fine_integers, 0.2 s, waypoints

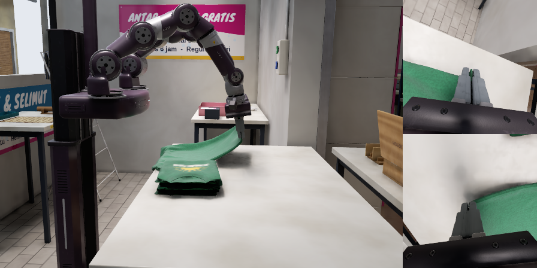R 534 -46 138, 16 5 -99, -99 -1 -16, 3. L 538 286 149, 15 53 -83, 96 12 25, 6. Base. Camera 486 -1478 400, -7 98 -18, 100 7 1
53386,-4561,13754,-21268,21043,-1124,251,53804,28642,14879,-17789,-21650,-7772,647,0,0,0

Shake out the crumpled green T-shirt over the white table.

54915,-4505,11957,-21377,21149,-1110,4,55315,28694,13171,-17969,-21646,-7731,366,-5,-1,0
